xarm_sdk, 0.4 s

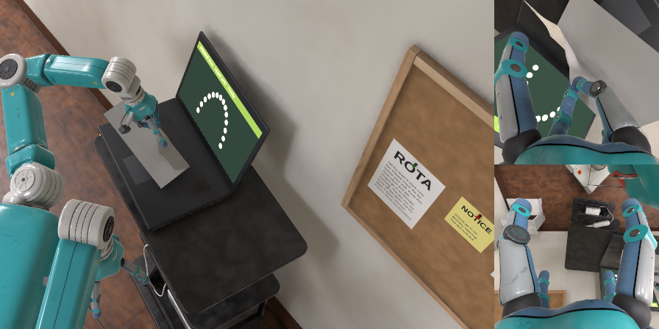R 290 16 1515, 0 0 -100, 0 100 0, 126, tips 0 -73 123, 72 0 123, 0 72 123, -72 0 123. L 263 543 1275, 33 4 -94, -80 -52 -30, 0, tips 0 3 124, 75 0 122, 0 -4 127, -81 0 120. Camera 524 -355 2533, 0 54 -84, 99 10 7
right.set_servo_cartesian([289.7, 16.0, 1515.4, -180.0, -0.1, -180.0])
right.set_gripper_position(850)
right.move_thumb(0.0, -72.5, 123.2)
right.move_index(72.4, 0.0, 123.3)
right.move_middle(0.0, 72.4, 123.3)
right.move_ring(-72.4, 0.0, 123.3)
left.set_servo_cartesian([262.5, 543.2, 1275.1, -162.2, -8.2, -59.2])
left.set_gripper_position(0)
left.move_thumb(0.0, 3.5, 124.2)
left.move_index(75.2, 0.0, 121.8)
left.move_middle(0.0, -3.6, 126.9)
left.move_ring(-81.2, 0.0, 119.9)

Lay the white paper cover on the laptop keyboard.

right.set_servo_cartesian([290.0, 15.7, 1515.3, -180.0, 0.0, -180.0])
left.set_servo_cartesian([285.1, 559.5, 1257.2, -158.6, -16.8, -65.2])
left.move_thumb(0.0, -23.3, 102.7)
left.move_index(74.9, 0.0, 122.0)
left.move_middle(0.0, 38.0, 92.3)
left.move_ring(-84.3, 0.0, 117.3)
